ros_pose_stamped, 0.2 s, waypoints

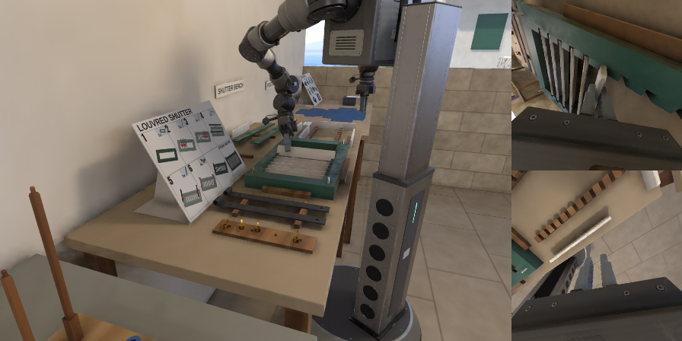R 296 -383 163, 0 0 -100, 14 -99 0, 15. L 299 143 60, -49 36 -79, 40 -72 -57, 7. Base. Camera -545 1032 446, 71 -60 -37, -65 -76 0
right_pose: {position: {x: 0.2956, y: -0.3833, z: 0.1626}, orientation: {x: 0.998, y: 0.069, z: -0.001, w: 0.000}}
right_gripper: {position: 0.0147}
left_pose: {position: {x: 0.2989, y: 0.1425, z: 0.0601}, orientation: {x: -0.906, y: -0.276, z: 0.194, w: 0.256}}
left_gripper: {position: 0.0070}
base: {forward: 0.0000, left: 0.0000, turn_left: 0.000}

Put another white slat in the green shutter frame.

right_pose: {position: {x: 0.2954, y: -0.3833, z: 0.1626}, orientation: {x: 0.998, y: 0.070, z: -0.001, w: 0.000}}
left_pose: {position: {x: 0.2964, y: 0.1484, z: 0.0520}, orientation: {x: -0.906, y: -0.275, z: 0.194, w: 0.258}}
left_gripper: {position: 0.0000}
